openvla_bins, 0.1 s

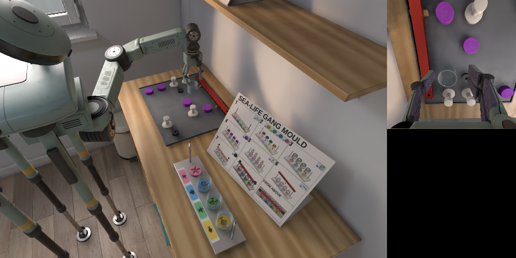R -2 -269 1286, 1 70 71, -92 28 -27, 72. Base. Camera 853, -1 -70 -72

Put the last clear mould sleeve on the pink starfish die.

127 128 138 128 128 128 153 128 128 128
